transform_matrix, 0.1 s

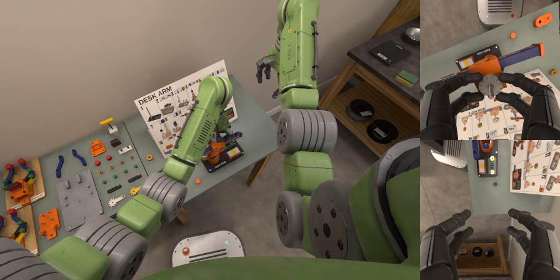R 566 -325 338, 0 -1 -100, 94 33 0, 66, tips 19 -41 146, 18 41 147, -18 41 146, -18 -41 146. L 476 -102 194, -1 0 -100, 4 100 0, 24, tips 19 20 131, 18 -19 130, -18 -17 130, -18 18 130. Base. Camera 99 -14 867, 48 -9 -87, -19 -98 0
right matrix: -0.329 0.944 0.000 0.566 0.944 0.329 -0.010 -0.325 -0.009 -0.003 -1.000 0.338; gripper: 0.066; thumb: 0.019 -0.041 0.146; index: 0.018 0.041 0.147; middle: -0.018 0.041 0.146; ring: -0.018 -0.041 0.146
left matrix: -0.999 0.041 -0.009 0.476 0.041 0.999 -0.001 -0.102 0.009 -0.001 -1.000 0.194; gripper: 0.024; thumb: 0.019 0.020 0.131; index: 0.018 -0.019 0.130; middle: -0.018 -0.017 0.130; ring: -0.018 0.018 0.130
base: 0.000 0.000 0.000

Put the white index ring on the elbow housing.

right matrix: -0.329 0.944 0.000 0.566 0.944 0.329 -0.011 -0.325 -0.011 -0.004 -1.000 0.338
left matrix: -0.999 0.042 -0.012 0.476 0.042 0.999 0.000 -0.102 0.012 0.000 -1.000 0.193; gripper: 0.026; thumb: 0.019 0.022 0.131; index: 0.018 -0.021 0.130; middle: -0.018 -0.018 0.130; ring: -0.018 0.020 0.130
